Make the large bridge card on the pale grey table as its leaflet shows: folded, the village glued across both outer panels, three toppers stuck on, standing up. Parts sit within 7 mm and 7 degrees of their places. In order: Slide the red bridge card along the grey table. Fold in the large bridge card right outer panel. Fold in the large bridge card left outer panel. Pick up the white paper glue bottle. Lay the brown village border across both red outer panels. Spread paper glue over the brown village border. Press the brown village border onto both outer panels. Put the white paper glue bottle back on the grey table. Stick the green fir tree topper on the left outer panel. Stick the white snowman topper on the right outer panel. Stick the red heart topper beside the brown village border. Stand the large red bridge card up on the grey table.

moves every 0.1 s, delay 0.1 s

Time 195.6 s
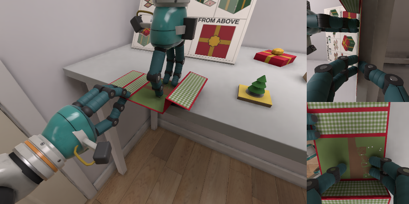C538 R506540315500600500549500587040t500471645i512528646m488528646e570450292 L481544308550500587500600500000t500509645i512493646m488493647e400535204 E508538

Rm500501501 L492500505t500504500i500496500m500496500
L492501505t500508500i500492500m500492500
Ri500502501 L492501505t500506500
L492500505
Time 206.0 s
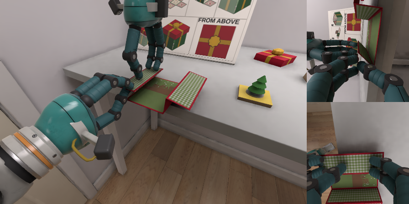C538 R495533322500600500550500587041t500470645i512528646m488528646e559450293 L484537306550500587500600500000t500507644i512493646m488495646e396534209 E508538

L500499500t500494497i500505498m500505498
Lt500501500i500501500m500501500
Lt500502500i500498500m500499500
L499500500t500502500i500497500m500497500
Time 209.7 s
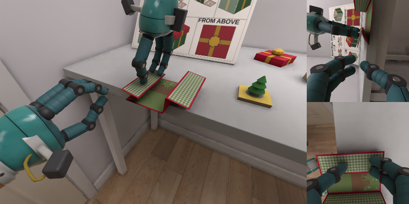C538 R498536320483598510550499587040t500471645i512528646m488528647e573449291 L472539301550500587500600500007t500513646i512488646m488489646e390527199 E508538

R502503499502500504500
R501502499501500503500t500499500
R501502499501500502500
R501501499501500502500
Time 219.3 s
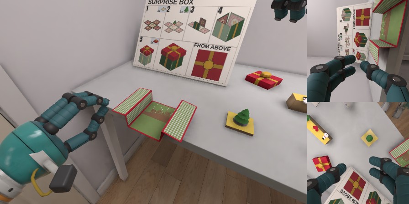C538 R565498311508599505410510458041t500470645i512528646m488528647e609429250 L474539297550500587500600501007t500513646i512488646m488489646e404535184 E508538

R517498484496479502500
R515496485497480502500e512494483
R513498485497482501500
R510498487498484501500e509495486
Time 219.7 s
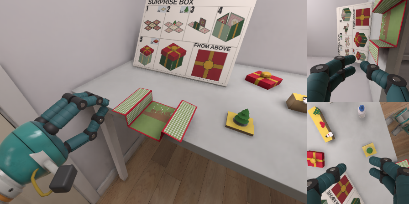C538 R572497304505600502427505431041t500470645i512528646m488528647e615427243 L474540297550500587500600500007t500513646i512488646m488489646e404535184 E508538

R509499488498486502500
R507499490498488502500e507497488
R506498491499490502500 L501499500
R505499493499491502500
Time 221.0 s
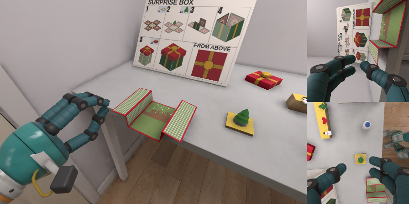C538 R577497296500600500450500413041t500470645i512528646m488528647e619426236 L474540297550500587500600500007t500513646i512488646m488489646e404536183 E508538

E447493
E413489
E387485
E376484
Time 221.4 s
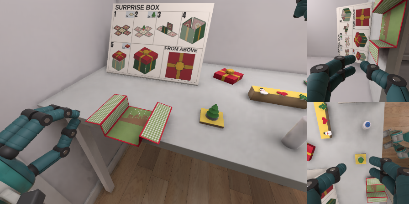C537 R562500310500600500466500406041t500470645i512528646m488528647e614430258 L461543293534500594500600500007t500513646i512488646m488489646e411539169 E494536

E381484
E402487
E437492
hold
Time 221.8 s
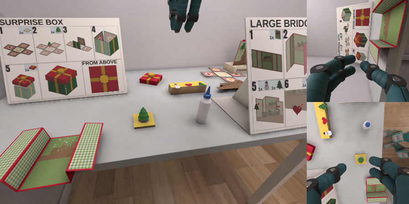C533 R513499328500600500516500401041t500470645i512528646m488528647e584429308 L433542263483500599500600500007t500513646i512488646m488489646e451538131 E466533

hold
hold
hold
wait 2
L504500501500501497500t500503500i500498501m500497501
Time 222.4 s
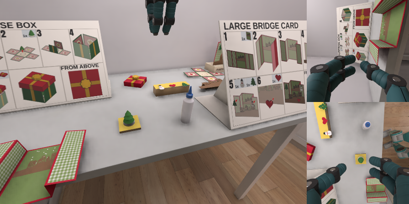C532 R502503331500600500527500404041t500470645i512528646m488528647e575433319 L430546258472500596500600500007t500513646i512488646m488489646e463542129 E462532

L508499502500502494500t500511500i500489501m500489501
L514499504500503491500t500519499i500481500m500481500
L519499506500503488500t500524500i500476500m500476500
L523499508501504485500
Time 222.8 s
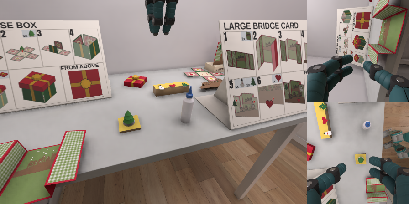C532 R502503331500600500527500404041t500470645i512528646m488528647e575433319 L435546259476503597510600500031t500525646i512476647m488477647e458541128 E462532

L527499510501505484500t500510500
L528499511501505483500
L529499511500505483500
L530499512500505483500
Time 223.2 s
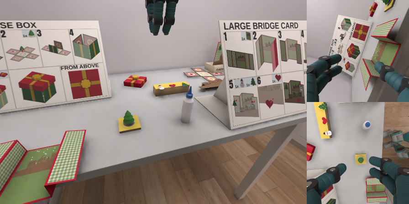C532 R502503331500600500527500404041t500470645i512528646m488528647e575433319 L445546263482506598531595500059t500539646i512463647m488463647e456542130 E462532

L530499513501505483500
L531499514500505483500
L532499513499505483500
L533499514498505483500
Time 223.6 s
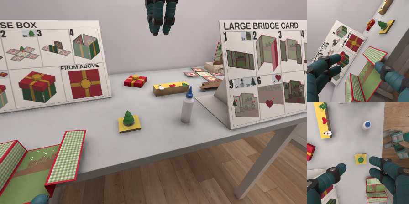C532 R502503331500600500527500404041t500470645i512528646m488528647e575433319 L460545269492509599557582497060t500539646i512462647m488462647e456545138 E462532

L533500516496505483500
L533500518496505484500
L533500519496505484500
L533501519495504484500
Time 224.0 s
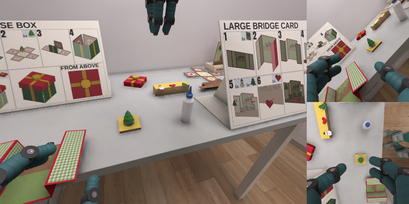C532 R502503331500600500527500404041t500470645i512528646m488528647e575433319 L473545275501514599573567490060t500539646i512462647m488462647e457548145 E462532

L533502521495504484500
L534502522496504483500
L535503523496505483500
L535503525496505484500e511504532
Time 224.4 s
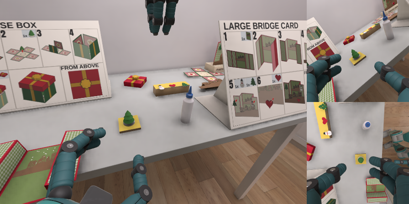C532 R502503331500600500527500404041t500470645i512528646m488528647e575433319 L490546285512519597588543480060t500539646i512462647m488462647e464552160 E462532

L535504527495504484500
L535504527495504484500
R500500500 L536504526496504484500
L533504524496504485500e513498528
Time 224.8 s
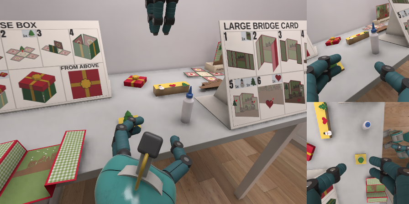C532 R502503331500600500527500404041t500470645i512528646m488528647e575433319 L505548297523521595594520472060t500539646i512462647m488462647e472553174 E462532

L528503522497503487500
L521502517498503490500e502498522
L515502512498502493500e495498518
L508501506
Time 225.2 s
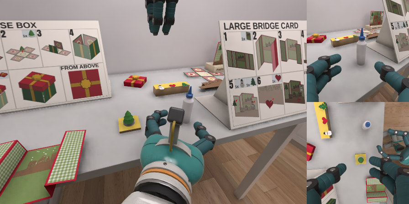C532 R502503331500600500527500404041t500470645i512528646m488528647e575433319 L516549305531520593595503468060t500539646i512462647m488462647e474552181 E462532

hold
hold
hold
hold
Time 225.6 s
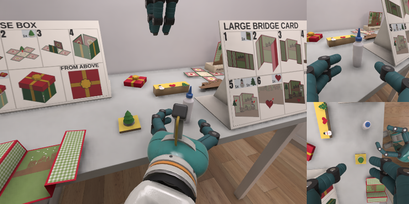C532 R502503331500600500527500404041t500470645i512528646m488528647e575433319 L518550307532520593595500468060t500539646i512462647m488462647e473552184 E462532

Le487500505
Le477499510
Le475498512
Le476497512
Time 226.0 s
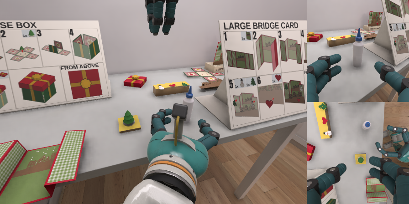C532 R502503331500600500527500404041t500470645i512528646m488528647e575433319 L518549307532520593595500468060t500539646i512462647m488462647e466551187 E462532

Le475496513
Le475494515
L500500501e479494514
L501501503
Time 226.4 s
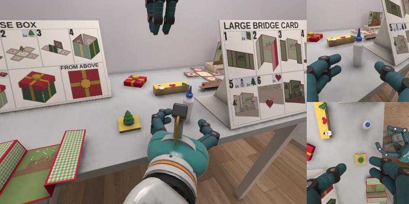C532 R502503331500600500527500404041t500470645i512528646m488528647e575433319 L518549307532520593595500468060t500539646i512462647m488462647e456549193 E462532

L502503505
L503501509
L504502511
L505504513
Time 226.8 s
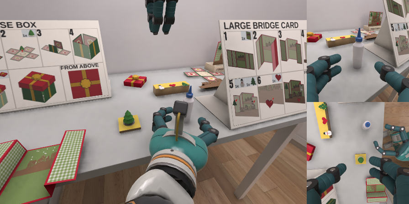C532 R502503331500600500527500404041t500470645i512528646m488528647e575433319 L519550310532520593595500468060t500539646i512462647m488462647e456548195 E462532

L505505514
L505505514
L505504514
L505504515
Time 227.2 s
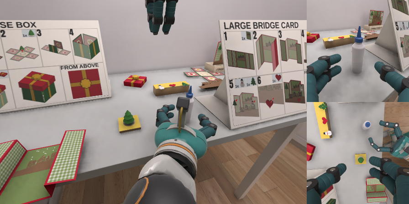C532 R502503331500600500527500404041t500470645i512528646m488528647e575433319 L521552316532520593595500468060t500539646i512462647m488462647e461547200 E462532

L505505515
L506505514
L505505513e505494513
L504503513
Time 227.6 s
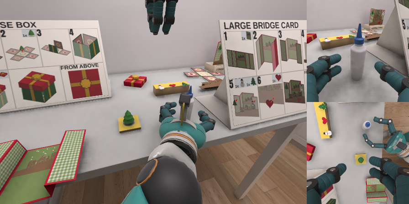C532 R502503331500600500527500404041t500470645i512528646m488528647e575432319 L524554323532520593595500468060t500539646i512462647m488462647e465545206 E462532

L503503511
L503503507
L501502504
L501500502
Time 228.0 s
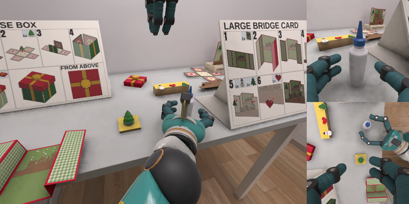C532 R502503331500600500527500404041t500470645i512528646m488528647e575433319 L525555326532520593595500468060t500539646i512462647m488462647e467544208 E462532

hold
L500500500
hold
Lt500495500i500505500m500505500
hold
Lt500495500i500505500m500505500
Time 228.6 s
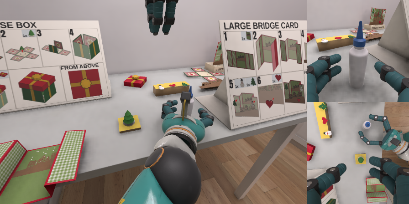C532 R502503331500600500527500404041t500470645i512528646m488528647e575433319 L525555326532520593595500468056t500537646i512464647m488464647e467544209 E462532

Lt500495500i500505500m500505500
Lt500495500i500505500m500505500
Lt500495500i500506500m500505500
Lt500495500i500506500m500505500
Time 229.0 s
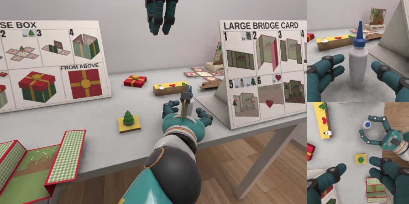C532 R502503331500600500527500404041t500470645i512528646m488528647e575433319 L525555326532520593595500468045t500531646i512469647m488469647e467544209 E462532

Lt500495500i500506500m500505500
Lt500495500i500506500m500505500
Lt500495500i500506500m500505500
Lt500495500i500506500m500505500
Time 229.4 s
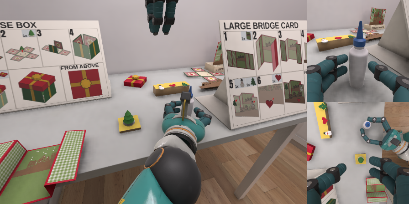C532 R502503331500600500527500404041t500470645i512528646m488528647e575433319 L525555326532520593595500468034t500526646i512475647m488474647e467544209 E462532

Lt500495500i500506500m500505500
Lt500495500i500506500m500505500
Lt500498499i500502499m500501499
Lt500495498i500504498m500503499
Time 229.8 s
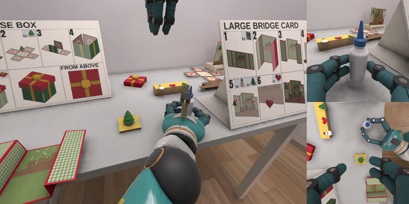C532 R502503331500600500527500404041t500470645i512528646m488528647e575433319 L525555326532520593595500468026t500522646i512480648m488479647e467544209 E462532

Lt500494497i500505497m500504498
Lt500493498i500505498
hold
Lm500504499
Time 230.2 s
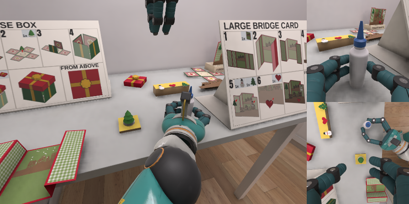C532 R502503331500600500527500404041t500470645i512528646m488528647e575433319 L525555326532520593595500468025t500522645i512480646m488479646e467544209 E462532

hold
hold
L500495500
L500489499e491497505
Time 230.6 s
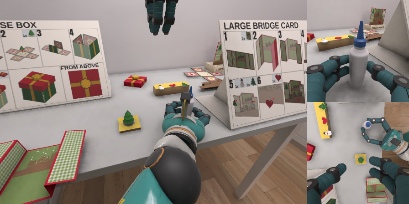C532 R502503331500600500527500404041t500470645i512528646m488528647e575433319 L525555326532521593595500468025t500522645i512480646m488479646e467544209 E462532

L500480499
L498474498
L496473495
L494474492501498500500
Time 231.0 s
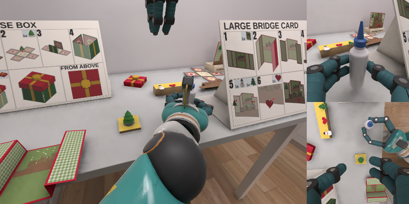C532 R502503331500600500527500404041t500470645i512528646m488528647e575433319 L524546325532521593595500468025t500522645i512480646m488479646e463542211 E462532

L488479488501496501500
L481483483501494501500e492507485
L474487480502493501500
L470490478502493501500
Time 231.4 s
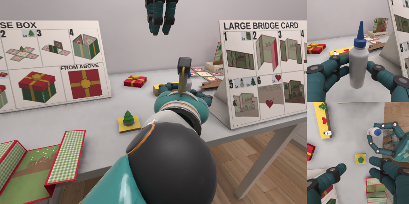C532 R502503331500600500527500404041t500470645i512528646m488528647e575433319 L516537318524519595597502475025t500522645i512480646m488479646e458545205 E462532

L468492478502494501500e486508475
L468493479502494501500
L468495482502494501500e485505478
L469496484501495502500
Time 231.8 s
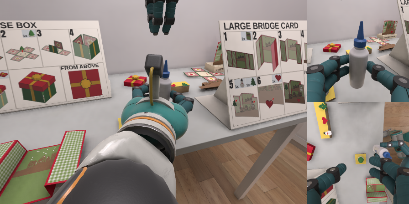C532 R502503331500600500527500404041t500470645i512528646m488528647e575433319 L502534309515517597599504484025t500522645i512480646m488479646e452548195 E462532

L470497485501496502500
L469497485501496502500
L468498485501496503500e482499480
L468497486502496503500
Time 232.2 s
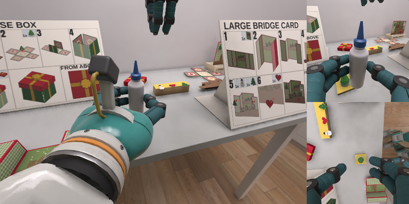C532 R502503331500600500527500404041t500470645i512528646m488528647e575433319 L490533303510517598599507489025t500522645i512480646m488479646e446548188 E462532

L468498487502496503500e483498480
L468499487501496502500
L467498486501495502500e483496480
L469498485501496503500
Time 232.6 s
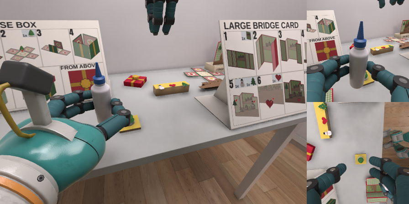C532 R502503331500600500527500404041t500470645i512528646m488528647e575433319 L476532297503515599599511495025t500522645i512480646m488479646e439547180 E462532

L469498484501496503500
L469498484502496502500
L470499484502495502500e490494475
L471499483502495503500
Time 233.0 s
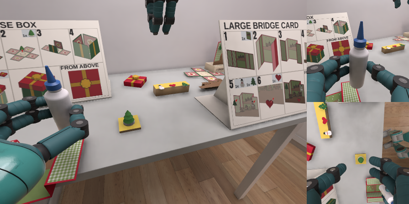C532 R502503331500600500527500404041t500470645i512528646m488528647e575433319 L462531290497513599599515501025t500522645i512480646m488479646e432545169 E462532

L470498482502496503500
L471499482501496502500
L474499484501496502500
L478499486502497502500e495494480
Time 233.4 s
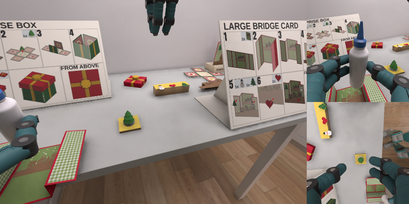C532 R502503331500600500527500404041t500470645i512528646m488528647e575433319 L448531282489510599598519509025t500522645i512480646m488479646e428541156 E462532

L483499489502498502500
L488499492501498501500
L495499496
L499500499500499501500
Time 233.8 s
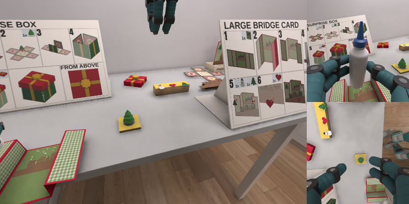C532 R502502331500600500527500404041t500470645i512528646m488528647e575432319 L443530278487508599597520511025t500522645i512480646m488479646e427539151 E462532

L500500500
hold
hold
B501497500
B503492500
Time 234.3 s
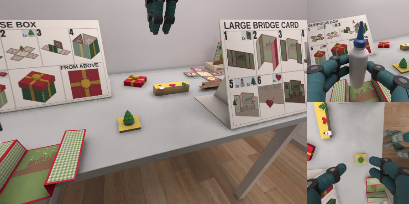C532 R502503331500600500527500404041t500470645i512528646m488528647e575432320 L443530278486508599597521512025t500522645i512480646m488479646e428539151 E462532

B505486500
B507480500
B509476500
B511472500
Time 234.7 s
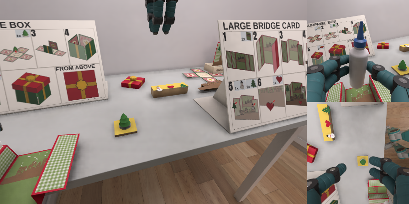C532 R504501331500600500526500404041t500470645i512528646m488528647e578431320 L444528278487508599597521511025t500522645i512480646m488479646e429537152 E462532

B513469500
B513466500
B513464500
B514464500
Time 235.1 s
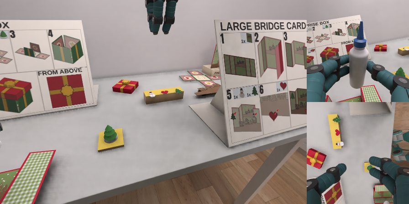C532 R504504333500600500527500404041t500470645i512528646m488528647e576434321 L444531280487508599597521512025t500522645i512480646m488479646e428541153 E462532

B514464500
B513466500
B512468500
B511471500
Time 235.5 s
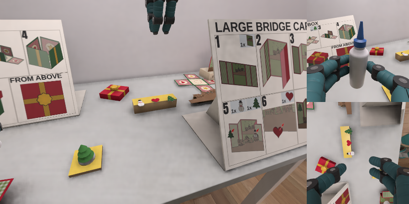C532 R502497334500600500527500404041t500470645i512528646m488528647e576427323 L443524281486508599597521512025t500522645i512480646m488479646e428533155 E462532

B510474500
B508479501
B506484501
B504490500
